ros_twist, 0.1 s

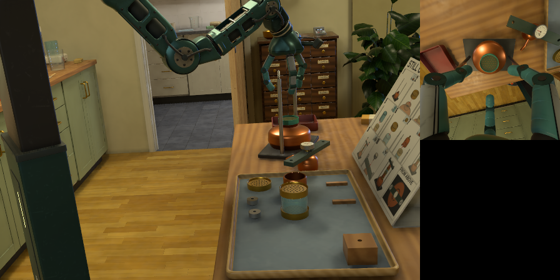R 581 -104 193, -1 0 -100, -99 -10 1, 76, tips 0 -46 152, 40 23 152, -40 23 152. Base. Camera -284 -1184 484, 46 83 -30, 86 -50 -9

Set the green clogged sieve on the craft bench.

twist: {linear: {x: -0.003, y: 0.005, z: -0.146}, angular: {x: 0.00, y: 0.00, z: 0.00}}
gripper: {position: 0.076}
thumb: {thumb_x: 0.000, thumb_y: 0.000, thumb_z: 0.000}
index: {index_x: 0.000, index_y: 0.000, index_z: 0.000}
middle: {middle_x: 0.000, middle_y: 0.000, middle_z: 0.000}
cmd_vel: {linear: {x: 0.000, y: 0.000}, angular: {z: 0.00}}
